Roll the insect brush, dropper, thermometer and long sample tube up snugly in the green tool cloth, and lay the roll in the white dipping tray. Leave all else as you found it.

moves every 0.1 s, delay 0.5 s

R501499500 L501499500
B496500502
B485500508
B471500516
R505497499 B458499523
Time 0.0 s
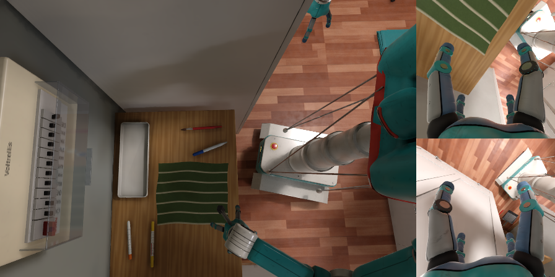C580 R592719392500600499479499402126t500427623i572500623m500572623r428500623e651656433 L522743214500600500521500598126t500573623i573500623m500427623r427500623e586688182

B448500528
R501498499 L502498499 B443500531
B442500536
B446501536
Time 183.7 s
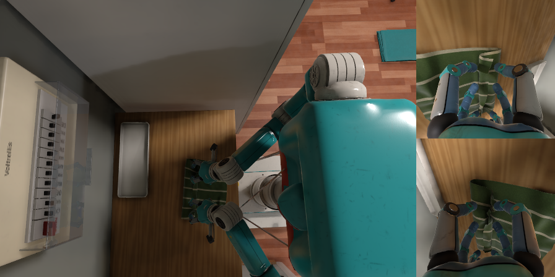C580 R492766265451587503556535425044t500471624i528500623m500529623r472500623e573731310 L491765231450587504436466431044t500529623i529500623m500471623r472500623e555726167

R510499500500500496500 L510499499500500496500
R521499500500500492500 L521499497499500492500
R531499499499500488500 L532499495499501488500
R537498498499500485500 L539499495499502485500
R540499498499500484500 L541499494499502484500
R540499499500500484500e517499491 L540499494498501484500
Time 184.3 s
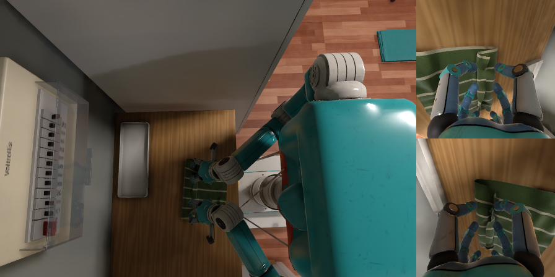C580 R492764265451587503556535425044t500471624i528500623m500529623r472500623e572731310 L491763230450587504436466431044t500529623i529500623m500471623r472500623e554726167

R534499500500500486500e515499492 L535499495498501486500
R525498500499500489500e510499494 L526499496499501490500
R513499501 L514499498500500494500
R504499501500500498500
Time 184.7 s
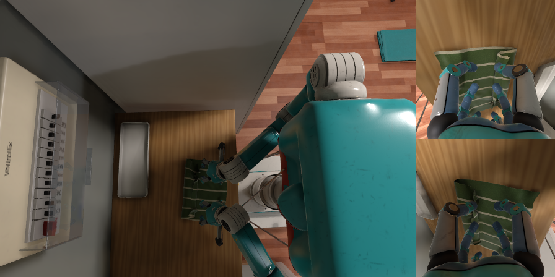C580 R505764265466594502561524425044t500471624i528500623m500529623r472500623e577731308 L504763228465594503430476433044t500529623i529500623m500471623r472500623e558727166

hold
hold
hold
hold
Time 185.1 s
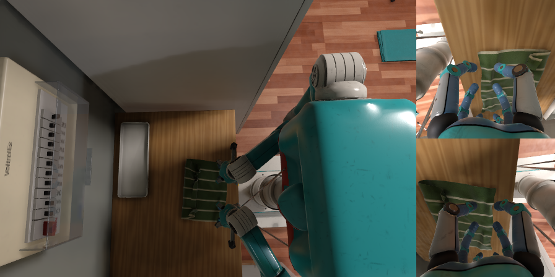C580 R519764264485599501565510425044t500471624i529500623m500529623r472500623e583731305 L519764226484599502425489434044t500529623i529500623m500471623r472500623e563729165

R500509500500500493500 L498510501499500493500
R500519501500500487500 L497521502499500487500
R499521502499500489500 L497521502500500489500e496500510
R500516501 L499515501
R501512501500500499500 L502511500
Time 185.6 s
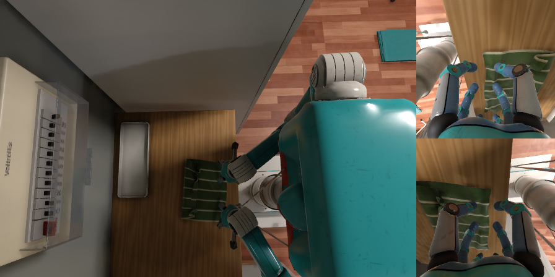C580 R520764264487599501565509425044t500471624i529500623m500529623r472500623e583731305 L520764226486599502425491434044t500529623i529500623m500471623r472500623e564729165

R501509500t500505500i495500500m500496500r504500500 L501508500t500496500i496500500m500504500r504500500
Rt500506500m500495500r505500500 Lt500495500i495500500m500505500r505500500
R499502499i495500500m500495500 L499502501t500495500
R499502499t500506500i494500500m500495500r505500500 L498502502t500495500i495500500m500505500r504500500
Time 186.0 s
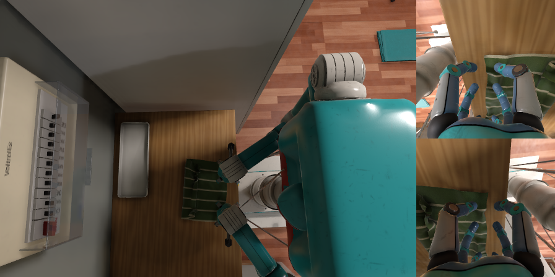C580 R520771265500600500566500425044t500471624i529500623m500529623r472500623e580731304 L519771226499600500425500434044t500529623i529500623m500471623r472500623e562729169

R499502498t500505500i495500500m500495500r505500500 L498502502t500495500i495500500m500505500r504500500
R498502498t500505500i495500500m500495500 L498502502t500496500i495500500m500505500r504500500
R498502498t500505500i495500500m500495500r505500500 L498501502t500496500i495500500m500505500r504500500
R498501498t500504500i495500500m500495500r504500500 L497501502t500496500i495500500m500505500r504500500
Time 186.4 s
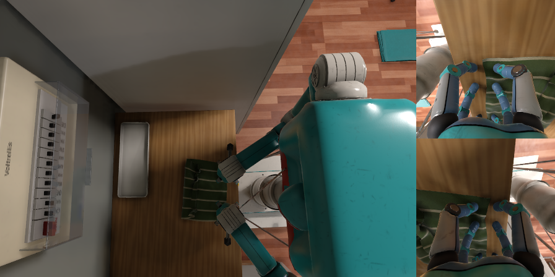C580 R520775265500600500566500425038t500474623i526500623m500526623r474500623e580731304 L519774227500600501425500434039t500526623i528500623m500474623r474500623e562729169

R498501498t500504500i495500500m500495500r504500500 L497501502t500496500i495500500m500505500r504500500
R497501498t500504500i495500500m500495500r504500500 L497501502t500496500i495500500m500505500r504500500
R497501498t500504500i495500500m500495500r504500500 L497501502t500496500i495500500m500504500
R497501498t500504500i495500500m500495500r504500500 L497501502i495500500m500504500r503500500
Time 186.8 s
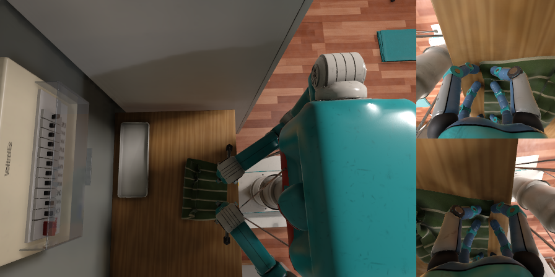C580 R520775264500600500566500425026t500481623i521500623m500521623r479500623e579731304 L518774227500600501425500434028t500520623i523500623m500479623r479500623e561729170

R498501498t500504500i495500500m500495500r504500500 L498501503t500497501m500504501r503500501
R498501498t500504500i495500500m500495500r504500500 L498500503t500497501i496500501m500504501r503500501
R498501498t500504500i495500500m500495500r504500500 L498500502t500496500i496500500m500504500r504500500
R497501498t500504500i495500500m500495500r504500500 L498501502t500496500i495500500m500505500r504500500
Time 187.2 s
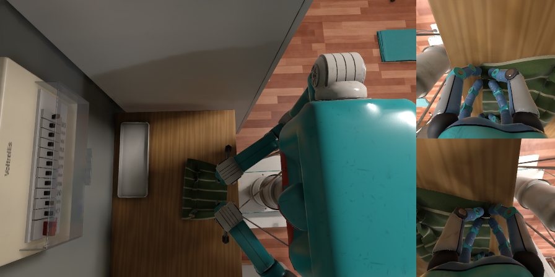C580 R519775263501600500566499425015t500487623i516500623m500515623r484500623e578730303 L517774228500600501425500434017t500515622i518500623m500485623r484500622e560728171

R497502498i494500500m500494500r505500500 L497501502t500495500i494500500m500506500r505500500
Rt500500499i493500499m500492501r506500500 Lr505500500
Rt500500499i492500499m500492501r507500499 Lt500500499i493500499m500508501r506500499
Ri495500498m500498498r509500500 Li491500499m500502499r508500499
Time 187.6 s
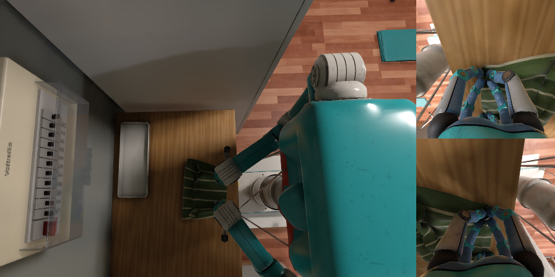C580 R518775262501600500566499425005t500492623i511500623m500510623r489500623e577730302 L516774229500600501425500434007t500510623i514500623m500490623r488500623e559728172

Ri496500497r511500500 Li490500500m500501498r509500501
R498504501i493500497m500499497r511500499 Lt500498499i492500500r509500501
R499504502t500506497i488500495m500489497r509500493 L498503499t500497499i492500496m500507498r510500498
R499502502t500511495i483500492m500483494r513500489 L498501499t500493497i487500492m500514495r510500492
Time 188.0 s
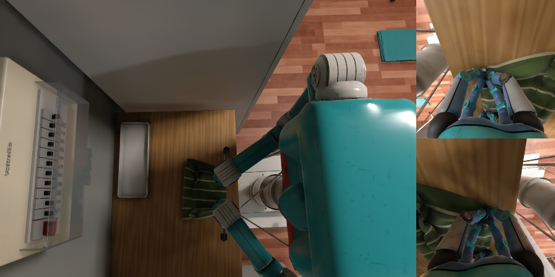C580 R517774262501600500566499425002t500492624i511500625m500507625r489500625e576730302 L516773230500600501425500434003t500508624i512500625m500492625r490500624e559728172

R499498502t500513493i480500489m500479490r517500486 L497498499t500489494i481500488m500520492r515500488
R498492502m500479489r518500487 L496492499t500488494i479500487m500522490r518500487
R497486502r518500488e498499496 L496485500
R494484501 L495483501m500521489r518500489
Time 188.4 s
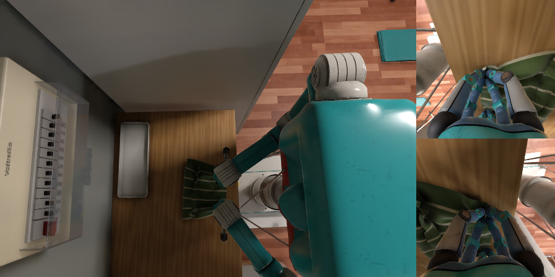C580 R517774261500600499566499425004t500489625i509500625m500506625r495500627e576730301 L516773230500600501425501434006t500511624i510500628m500492625r494500627e559728173

R493485500 L494485500m500521488
R495490500 L495491500
hold
R501498500 L501498500
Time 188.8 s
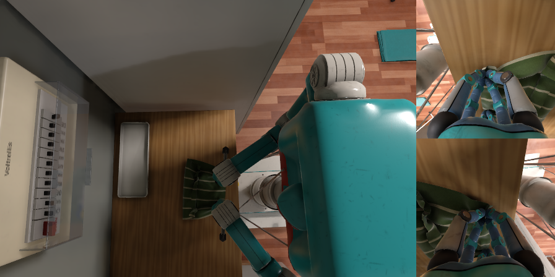C580 R516773262501600500566499425001t500490624i506500624m500505627r493500625e575730301 L515772230500600501425500434003t500510624i509500626m500493627r494500625e558728173

hold
hold
hold
Re489501514
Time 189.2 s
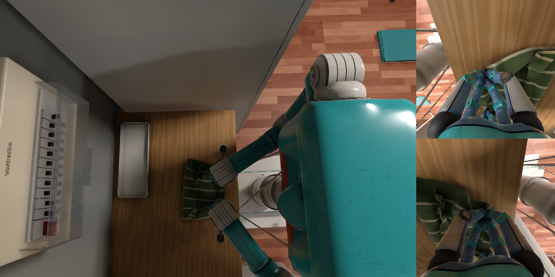C580 R514767262501600500566499425001t500490624i506500624m500504627r493500625e573730300 L512767230500600501425500434003t500510624i509500626m500494627r494500625e555727173

Re477502529
Re471500534
Re469497533
Re467493531
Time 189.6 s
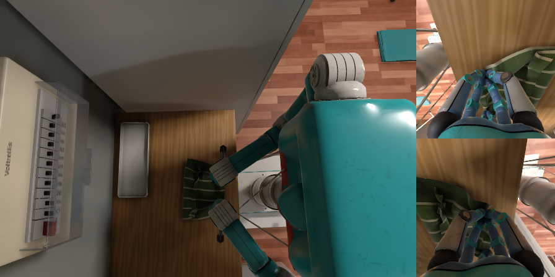C580 R514767262501600500566499425001t500490624i506500624m500504627r493500625e573730300 L512766230500600501425500434003t500510624i509500626m500494627r494500625e555727173

Re466490529
Re465488526
Re464485524
Re463481521
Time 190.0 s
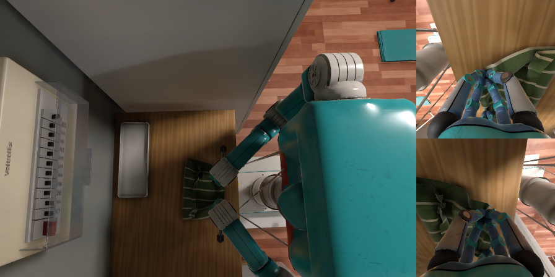C580 R514767262500600500566500425001t500490624i506500624m500504627r493500625e565730310 L512766230500600501425500434003t500510624i509500626m500494627r494500625e555727173

R502499500
R502499499
R501499499
hold
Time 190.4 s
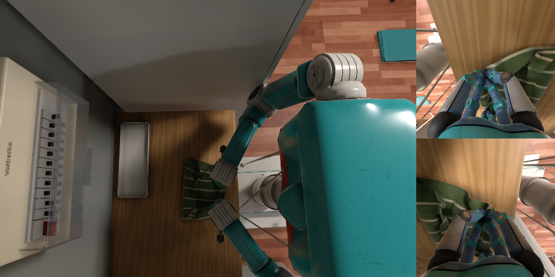C580 R514767261500600500566500425001t500490624i506500624m500504627r493500625e551726322 L513766230500600501425500434003t500510624i509500626m500494627r494500625e555727173

L500499500
hold
Re510504494
Re517506488
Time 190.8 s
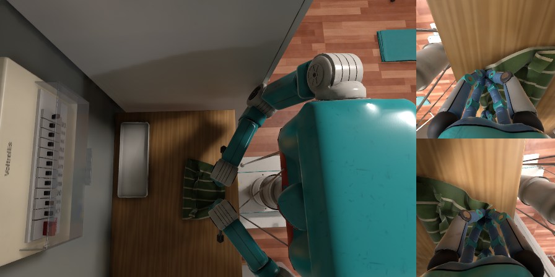C580 R514768261501600500566499425001t500490624i506500624m500504627r493500625e551726322 L513766230500600501425500434003t500510624i509500626m500494627r494500625e555727173

hold
hold
hold
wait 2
R501498500500500501500e504502497
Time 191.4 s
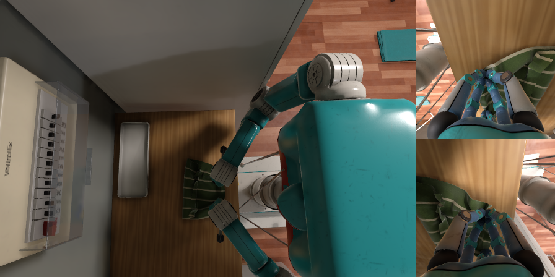C580 R514768261501600500566499425001t500490624i506500624m500504627r493500625e554728319 L512767230500600501425500434003t500510624i509500626m500494627r494500625e555727173

R500498498499500502500e511504493
R500497496499499505500e520505487
R499495496499499507500e529506481
R500495499500500508500e533505479
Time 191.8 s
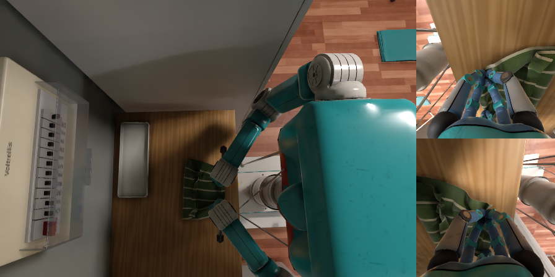C580 R514768261501600500566499425001t500490624i506500624m500504627r493500625e555728319 L512767230500600501425500434003t500510624i509500626m500494627r494500625e555727173

R500496503502501506500e528503482
R500497504502501504500e517501488
Re507501495
hold
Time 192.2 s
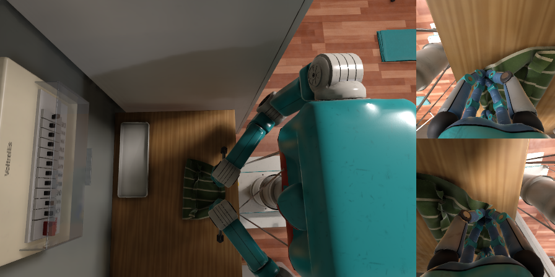C580 R514767260496600499566502425001t500490624i506500624m500504627r493500625e559729316 L512767230500600501425500434003t500510624i509500626m500494627r494500625e555727173

R500498500
hold
R500498500 L500497500500500501500
R499496501500500502500 L498495500500500504500
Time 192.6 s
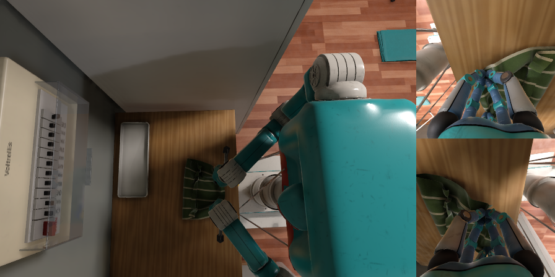C580 R513766261488599500565508425001t500490624i506500624m500504627r493500625e571731308 L512767230500600501425500434003t500510624i509500626m500494627r494500625e555727173

R497493502500500504500 L496491500500500509500
R494490502501500507500 L493488499501500513500
R491487502501500509500 L490485499501500515500
R488486502500500509500 L487483500501500515500
R485485502500500510500 L485482501500500514500
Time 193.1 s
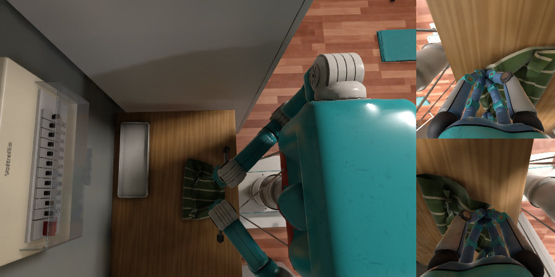C580 R513766261488599501565508425001t500490624i506500624m500504627r493500625e571731308 L512766230498600501425499434003t500510624i509500626m500494627r494500625e555727173

R483484502501500510500 L482482501500500512500
R481483502501500510500 L480483501501500511500
R478484501500500508500 L478485501501500508500
R477486501500500506500 L477487501500500505500
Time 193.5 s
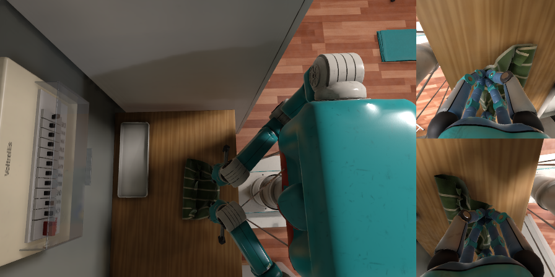C580 R510762262477597502564516425001t500490624i506500624m500504627r493500625e570731310 L508761230479598502426486434003t500510624i509500626m500494627r494500625e556727170

R477487501500500504500 L477487501500500504500
R479487501500500503500e487497495 L479488501500500504500
R486488500500500503500 L485489501500500504500
R492490500500500503500 L491490500500500503500e496498503
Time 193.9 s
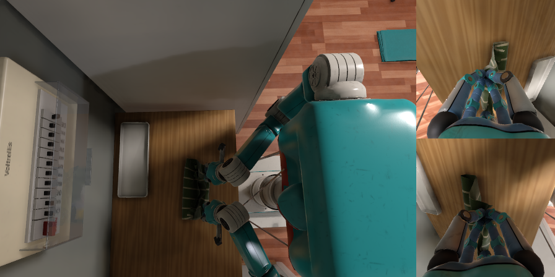C580 R501756263464593503561526425001t500490624i506500624m500504627r493500625e567731312 L500755231463593503430474434003t500510624i509500626m500494627r494500625e553726168

R494490500500500503500 L494489500500500503500
R495489500501500503500 L495490501
R496491500501500503500 L496491500500500502500
R497494500 L497493500
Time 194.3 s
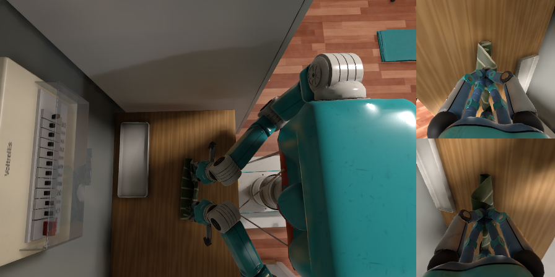C580 R492750264459591503559529425001t500490624i506500624m500504627r493500625e560729311 L490750231457590503431470434003t500510624i509500626m500494627r494500625e547724169

R499496500
hold
hold
hold
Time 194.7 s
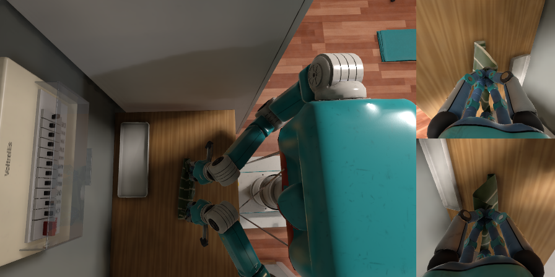C580 R489747264455589503558532425001t500490624i506500624m500504627r493500625e558729311 L487746232454589503432468434003t500510624i509500626m500494627r494500625e545723170

hold
hold
R495498500500500499500 L495498500
R488498501499500498500 L488498501500500498500
